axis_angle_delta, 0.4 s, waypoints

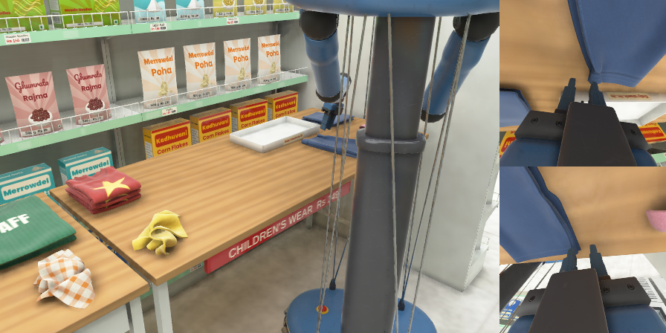R 563 -97 852, -11 9 -99, 81 -57 -14, 28. L 643 187 854, 0 27 -96, -81 56 16, 28. Base. Camera -1235 152 1454, 90 19 -40, 20 -98 -1

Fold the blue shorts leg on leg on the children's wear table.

right position: -3.8 4.2 6.2; rotation: -0.30 -0.95 0.00 13.7; gripper: 4.1
left position: -2.8 1.4 6.2; rotation: -0.62 -0.78 -0.01 11.0; gripper: 4.0
base: 0.0 0.0 0.0
